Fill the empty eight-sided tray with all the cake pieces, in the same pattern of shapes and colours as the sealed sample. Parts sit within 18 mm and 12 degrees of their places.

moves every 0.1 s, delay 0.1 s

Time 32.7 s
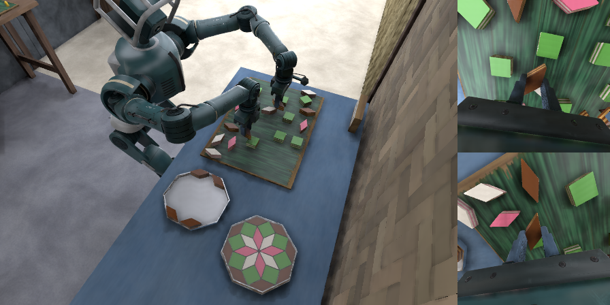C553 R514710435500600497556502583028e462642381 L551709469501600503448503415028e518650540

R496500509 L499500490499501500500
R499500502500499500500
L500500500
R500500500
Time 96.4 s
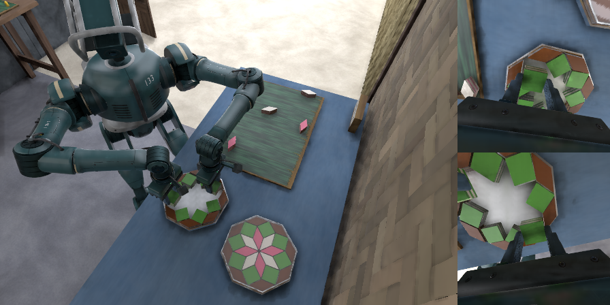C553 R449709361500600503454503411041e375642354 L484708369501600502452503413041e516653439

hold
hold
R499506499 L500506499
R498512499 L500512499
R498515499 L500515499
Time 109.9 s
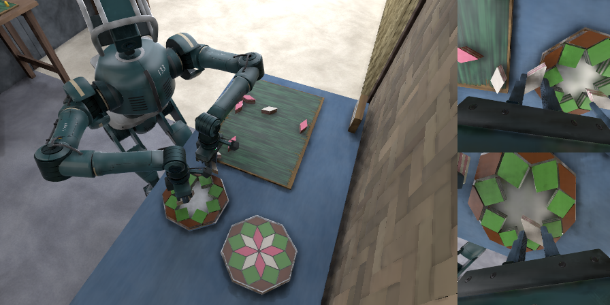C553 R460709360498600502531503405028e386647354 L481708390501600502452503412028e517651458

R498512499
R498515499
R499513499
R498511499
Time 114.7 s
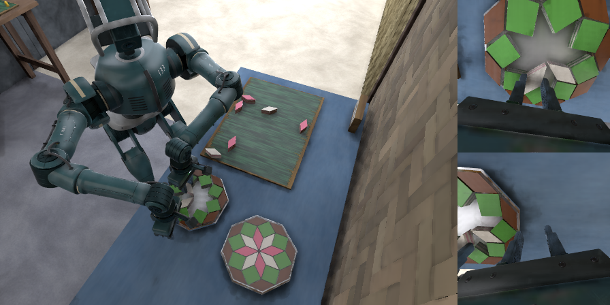C553 R453712333499600503482503402041e381651352 L460716372501600502452502413028e498656438

hold
hold
hold
L500500500500500500515
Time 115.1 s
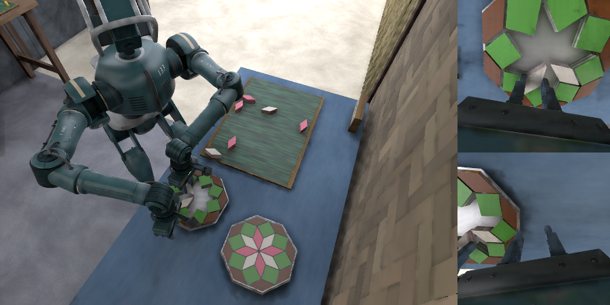C553 R453712333499600503482503402041e381651352 L460717372501600502452502413028e498657438

L500500500500500500513
hold
hold
L500497500
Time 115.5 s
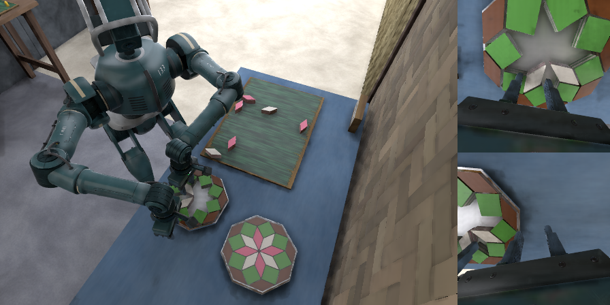C553 R453712333499600503482503402041e381651352 L460717372501600502452502413041e498657438

L500492500
R497500490 L493488505500507500500
R493499472 L482488514500519500500
R490499458 L473490521500528500500
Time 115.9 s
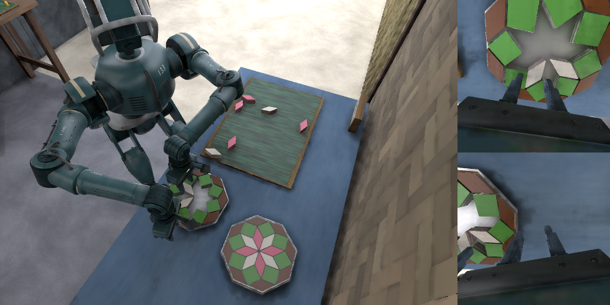C553 R452712330499600503482503402041e381652352 L458714374501600502446502416041e498655439

R490500453 L469493524500530500500
R492501463 L476497519500524500500
R496501482499500500500 L488499509500512500500
hold
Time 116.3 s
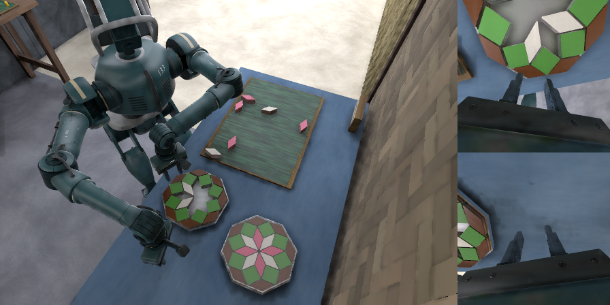C553 R449712314499600503482503402041e384654352 L446711382502600501419502442041e498653439

R500500500
hold
B500501503
B500504510
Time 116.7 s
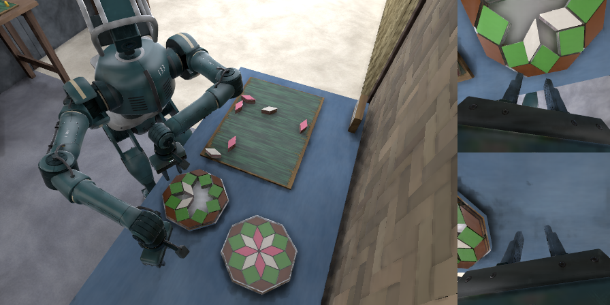C553 R449712313499600503482502402041e385655352 L446711382502600501419502442041e498653439

L500500501 B500508520
B500512531
B500515541
B499518551
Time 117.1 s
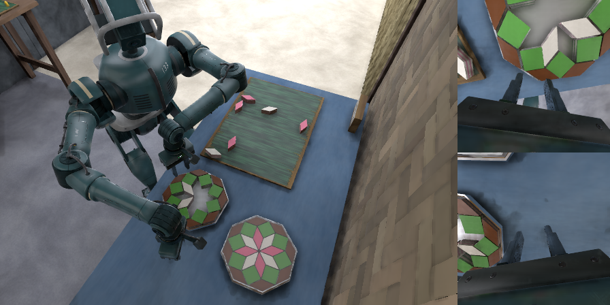C553 R462712319499600503489502401041e393655353 L455711388502600502423502437041e502653446

B499521560
B499524567
B499527572
B499529577
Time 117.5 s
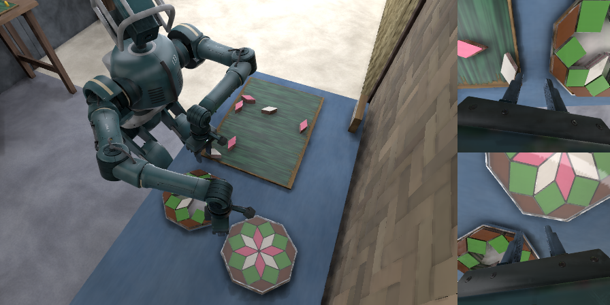C553 R495712338498600502507502400041e420654359 L476711405501600502435502424041e512653469

L500500500 B499530581
B498530583
B498530583
B498529581
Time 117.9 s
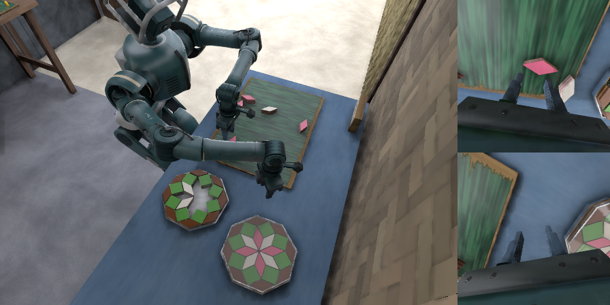C553 R533712373498600502530502405041e455655374 L499711433501600502455502411041e518653503

B498528578
B499527574
B499525569
B499523563
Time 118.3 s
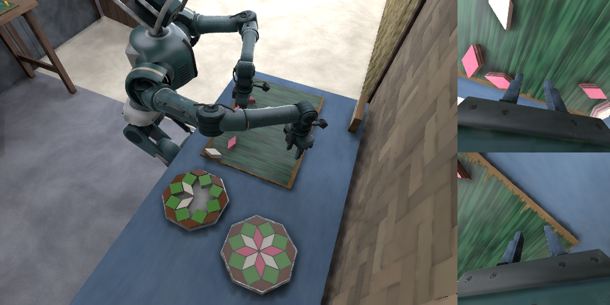C553 R561712413497600501551502414041e484655397 L514711463500600502476502403041e517653537

B499520555
B500516545
B500512535
B500509525
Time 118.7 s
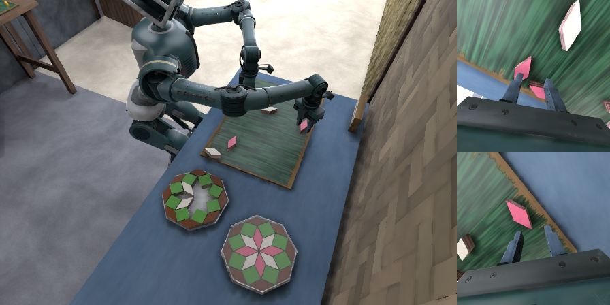C553 R574712443497600501563502423041e502654417 L520711486500600502491502400041e511653560

B500505514
hold
hold
hold
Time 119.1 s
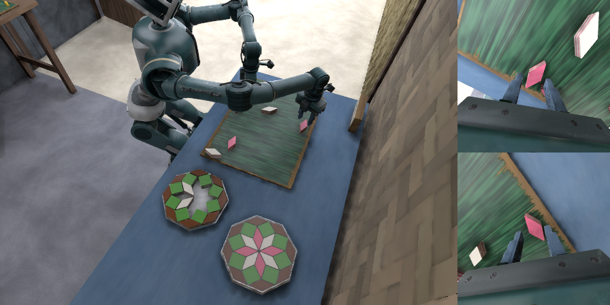C553 R576712450497600501566502425041e506654424 L521711491500600502495502400041e509653567

hold
hold
hold
R500506499 L499507499
R500512499 L498513499
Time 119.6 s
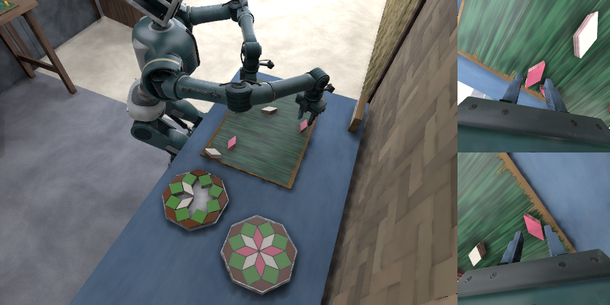C553 R576712450497600501566502425041e506654423 L521711491500600502495502400041e509653567

R500515498 L498515499
R500512499 L500512500
R499507500 L500507500
R500503500 L500503500
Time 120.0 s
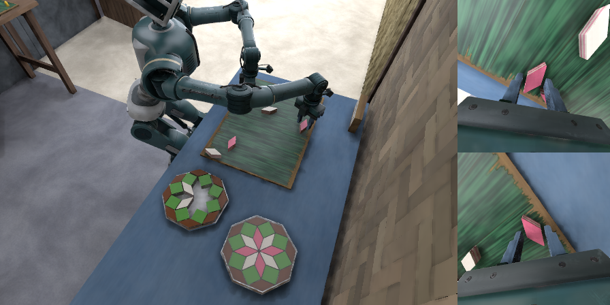C553 R576718449497600501566502425041e506657423 L520717490500600502495502400041e509656566

hold
R500500500
hold
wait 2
R500500499 L501500499
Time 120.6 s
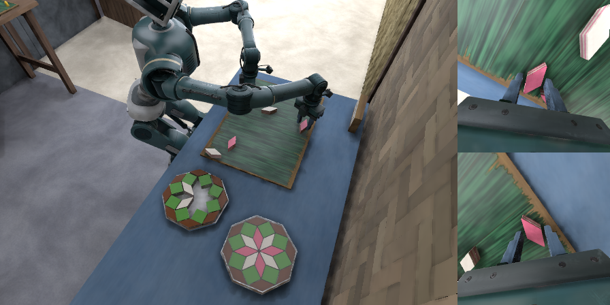C553 R576718449497600501566502425041e506657423 L520717490500600502495502400041e510656566

hold
hold
hold
R500500500500500500483 L499500500500500500483
hold
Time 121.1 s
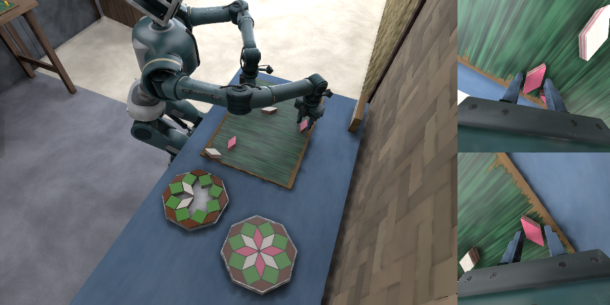C553 R576718449497600501566502425041e506657423 L521717490500600502495502400041e510656566

hold
hold
hold
L501500500500500500494
R500499500500500500494 L500499500
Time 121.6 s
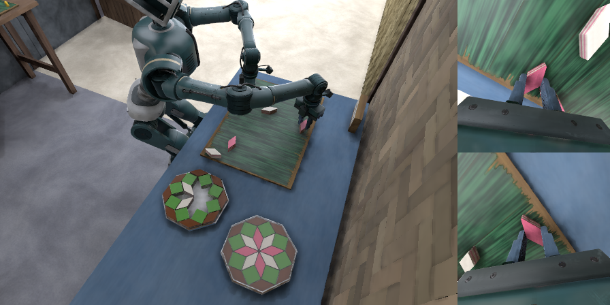C553 R576718449497600501566502425028e506657423 L520717490500600502495502400028e510656566

R500494500 L500493500
R500487500 L500487500
R500482500 L500482500
R500481501500498500500 L500482500500499500500
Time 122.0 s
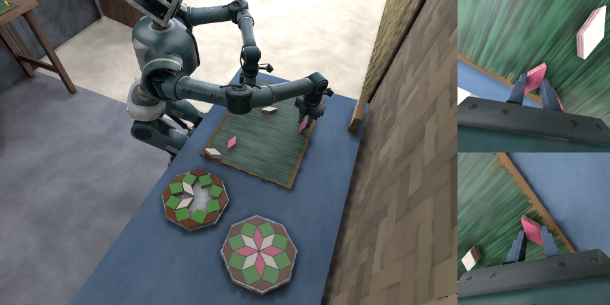C553 R576715449497600501566502425028e506656423 L520715490500600502495502400028e509655566

R498485503500489500500 L504485498500490500500
R496490506500480500500 L508490497500479500500
R493495510500472501500 L513495496500471500500
R491498513500466501500 L516498495500466500500
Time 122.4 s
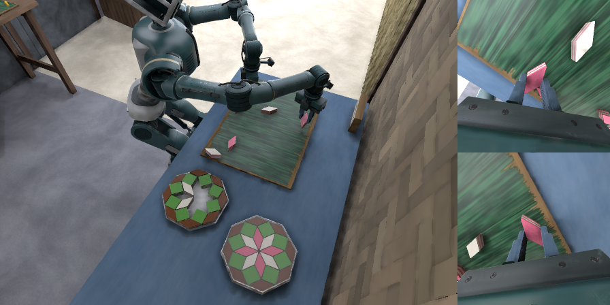C553 R575709450497600500576502435028e506654423 L522709489500600502509502400028e509651565

R490500515500464500500 L518500494500464500500
R489500516500464500500 L519500493500463500500
R489500516501464500500 L519500494500463500500
R490500515501465500500 L518500495500464500500
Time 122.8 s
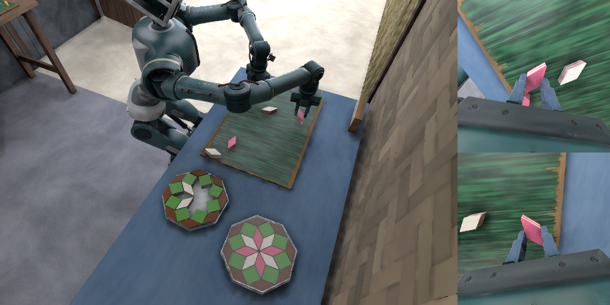C553 R571709456497600499598502480028e505653422 L530708488498600502557503418028e508651561

R492500511500469500500e499498499 L515500495500468499500
R494500508500474500500e500498500 L510500496500474499500
R497500505500484500500e500497501 L505500498500484500500
Re499498500 L502500500
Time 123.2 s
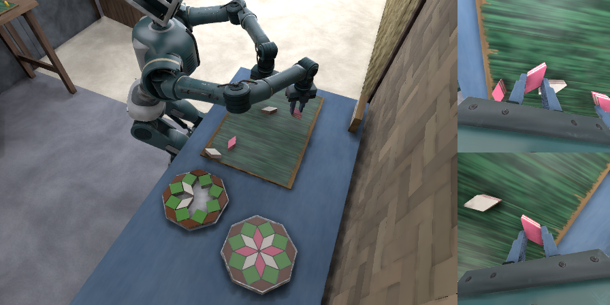C553 R568709461498600498597502526028e505653421 L537708487498600501588502452028e507651557

hold
hold
B500500499
B500497494
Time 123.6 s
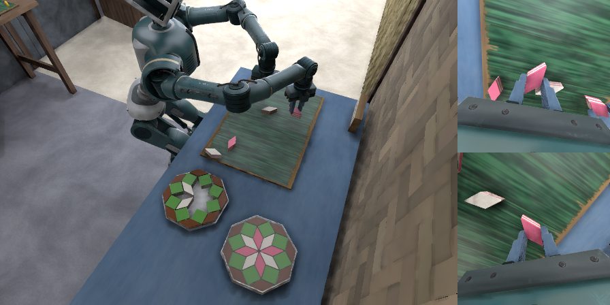C553 R568709461498600498595502531028e505653421 L537708487498600501590503457028e507651556

B500493485
B499488474
B498484462
B498479452
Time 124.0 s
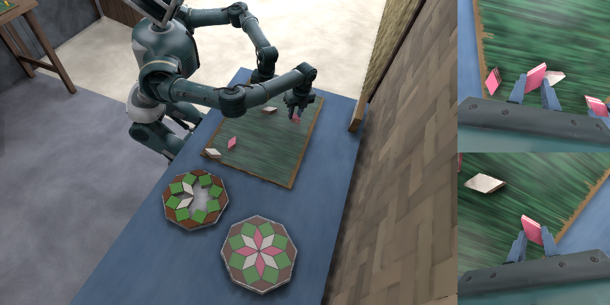C553 R565709450498600498597502525028e501653415 L536708477498600501588503452028e509651550

B498475443
B497472435
B496470429
B496467424
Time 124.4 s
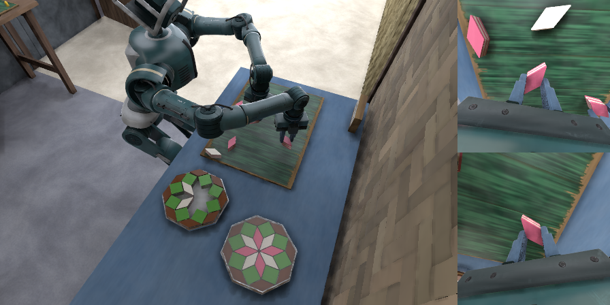C553 R550709416498600498600502508028e483653394 L527708448498600502578503438028e512651526

B496466420
B496465418
B496465418
B496465420
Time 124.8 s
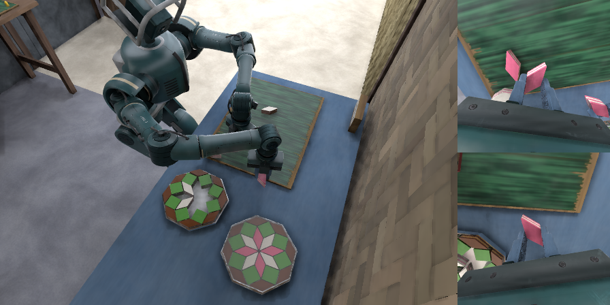C553 R522709375498600499599502485028e452653370 L506708411498600502561503421028e511651491

L500500500499500500500 B496467423
B496469427
B496472433
B497475441
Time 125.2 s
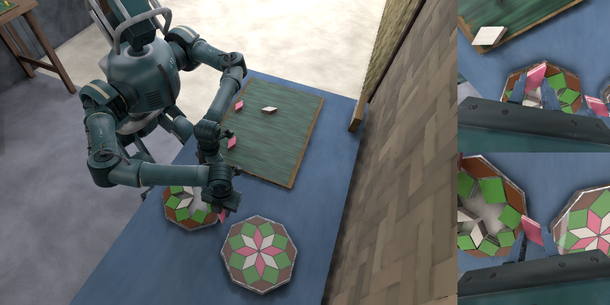C553 R487709343497600500593502464028e417653353 L480708382499600502543502410028e502651459

B498478449
B499482459
B499487470
B500492481
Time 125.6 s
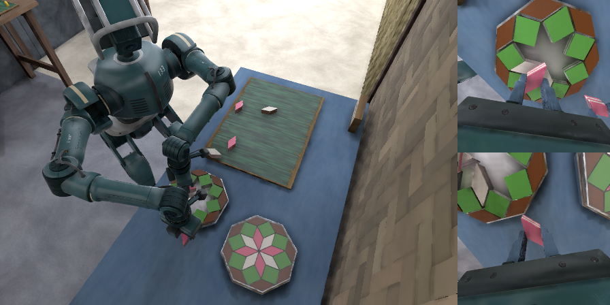C553 R461709327498600500587502451028e391653346 L460708366499600502529502404028e491651438

hold
hold
hold
hold
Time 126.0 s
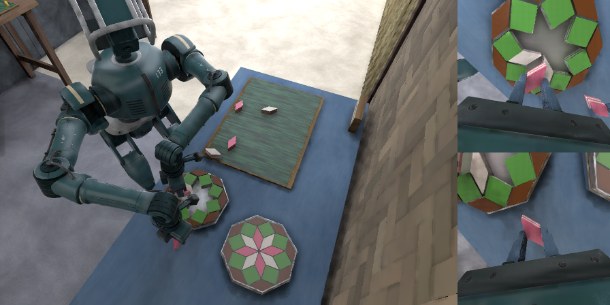C553 R458709325497600500586502449028e385653345 L457708364499600502527502404028e489651433

R499500500
hold
hold
hold
L502506501
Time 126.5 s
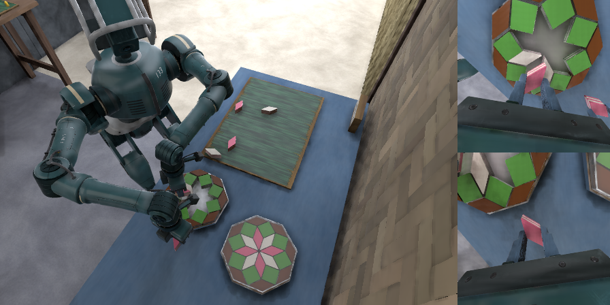C553 R457709325497600500586502449028e385653345 L457708364499600502527502404028e489651433

L504512502
L504510502
hold
hold
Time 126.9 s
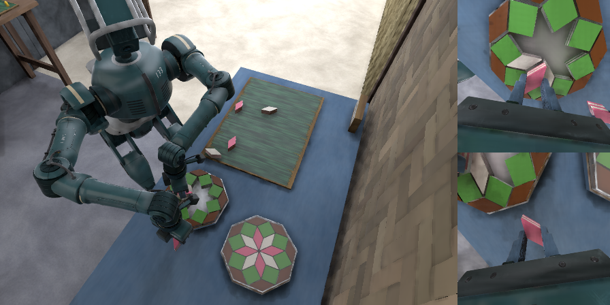C553 R457709325497600500586502449028e385653345 L458712365499600502527502404028e490652434

L500500500
L500501500
L500505500
L500510501
L500511501
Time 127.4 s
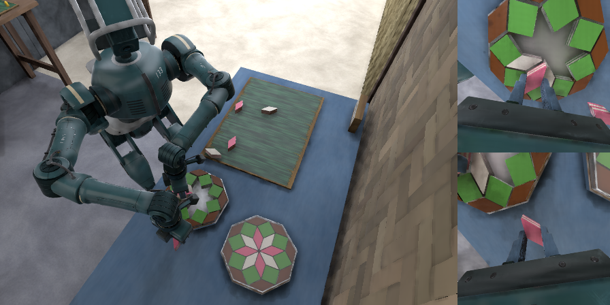C553 R457709325497600500586502449028e385653345 L458713365499600502527502404028e490653434

L500509501
L500507500
L500505500
L500503500
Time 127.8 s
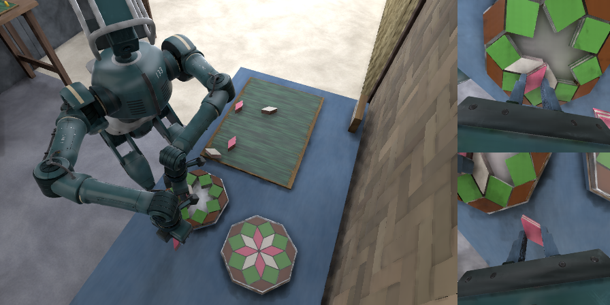C553 R457709325497600500586502449028e385653345 L458717365499600502527502404028e491655434

hold
hold
hold
L500500500500500500514
L500500500500500500513
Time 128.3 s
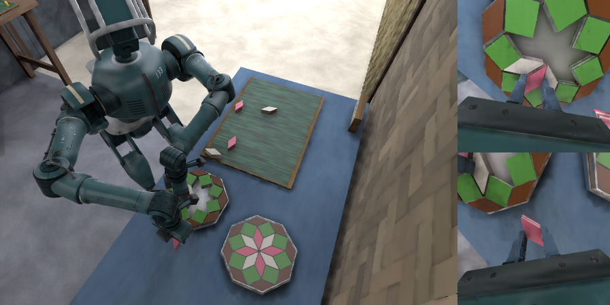C553 R457709325497600500586502449028e385653345 L458717365499600502527502404028e491655434

hold
hold
L500497500
L500492500
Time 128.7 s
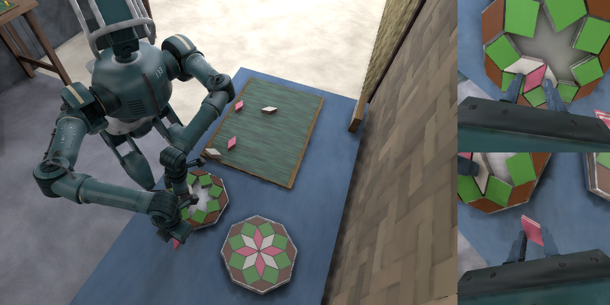C553 R457709325497600500586502449028e385653345 L458717365499600502527502404041e491655434

R499500503 L506488503500504500500
R498500509500499500500 L519488510500511500500
R498500518 L535490518500518500500
R498500527500499500500 L550493525500522500500
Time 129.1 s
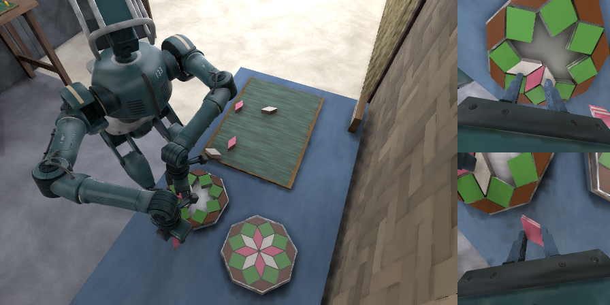C553 R457709326497600500586502449028e384653345 L461713367499600502520502402041e494653436

R499501535500499500500 L558496528501525500500
R502502541501498500500 L559498527501526500500
R507503547 L555499523500526500500
R512503552 L551500518500526500500
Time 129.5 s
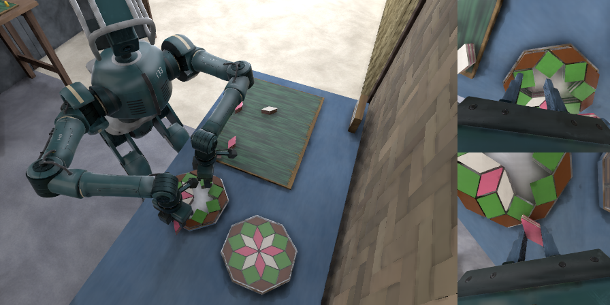C553 R457709340497600500587502451028e382652345 L483711378500600502486502401041e509652449

R517504556500498500500 L546501512500527499500
R519504558e528493508 L542501507500527499500
R518504553 L535501504500525500500
R514503543500499500500 L526501503500521500500
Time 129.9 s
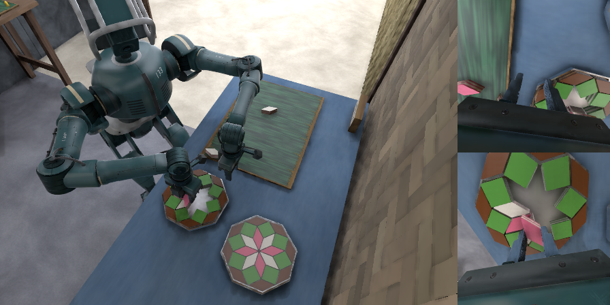C553 R463711363497600500588502453028e390650347 L502711383501600502450502414041e517655459

R509503527 L515500501500515500500
R504501512501499500500 L507500500
L502500500500502499500
hold
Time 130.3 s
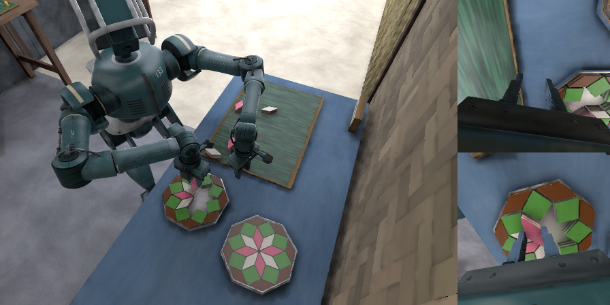C553 R467712376497600500589502454028e397649350 L509711384501600502432502427041e518656461

hold
R500500500
hold
R501500500
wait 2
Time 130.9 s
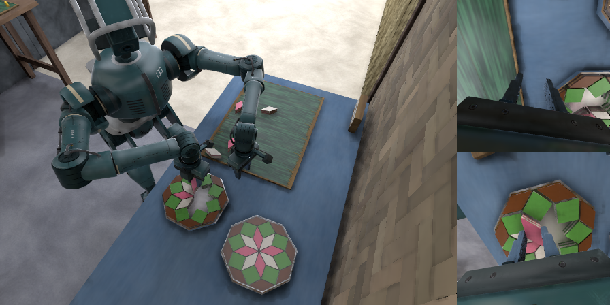C553 R467712376497600500589503454028e397649350 L509711384502600502432502427041e518656461

hold
R500506500
R500511500499499500500
R501512500
R502510501
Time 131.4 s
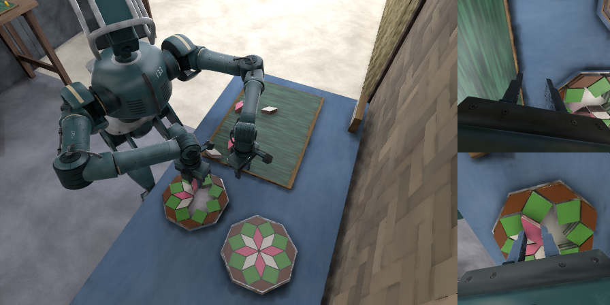C553 R467714375497600500589502455028e398650350 L509711384502600502432502427041e518656461

R502508501
R501505501
hold
hold
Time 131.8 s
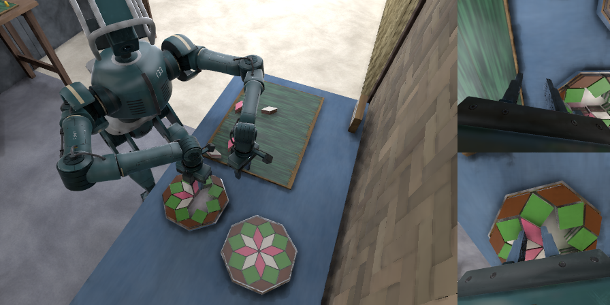C553 R468718376497600499589502455028e399652350 L509711384502600502432502427041e518656461

R500500500
hold
R500500500500500500514
R500500500500500500513
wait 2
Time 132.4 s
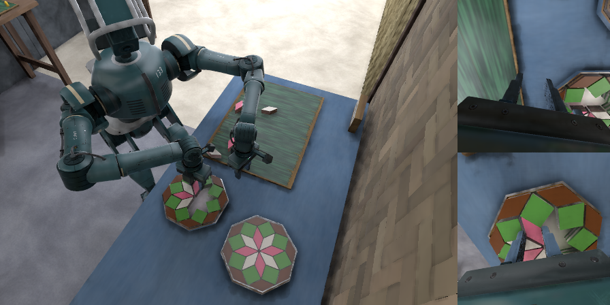C553 R468718376497600499589502455037e399652350 L509711384502600502432502427041e518656461

R500499500
R500495500
R499490501501501500500 L502500501500501500500
R494488504501505500500 L514500509500505500500
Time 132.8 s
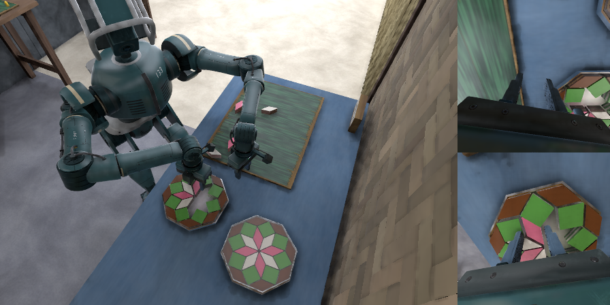C553 R468717376497600499589502455041e399652350 L509712384502600502432502427041e518656461

R489489508500509500500 L527500518500509500500
R487492511500511500500 L534500524500512500500
R487494511500511500500 L532499522500512500500
R492497506500508500500 L520500514501507500500
